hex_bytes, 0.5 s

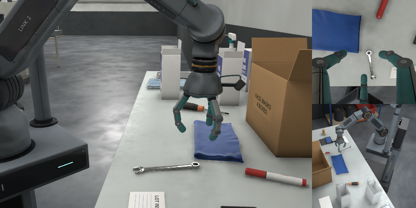R 116 277 669, 0 100 0, -55 0 -84, 83, tips 0 -54 147, 42 24 147, -39 23 146. Camera 380, 0 30 95, 100 0 0

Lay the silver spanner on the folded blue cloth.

6809FC87E80580837CA848008D477A7667AE75786F7C2782
